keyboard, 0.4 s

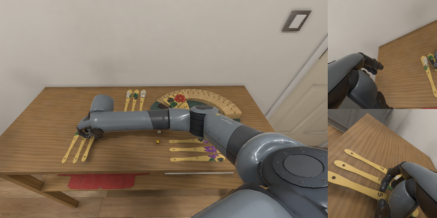R -322 556 362, 1 100 -3, -97 1 23, 6, tips 17 30 108, 25 60 109, 6 44 67, -13 42 59. L -487 273 206, 0 100 0, 42 0 -91, 96, tips 17 13 122, 29 -106 123, 6 -107 125, -18 -107 121. Base. Head -25 46. Camera 569, 0 72 70, 100 0 0

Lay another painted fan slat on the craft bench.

R> a1 f10 s1 x6
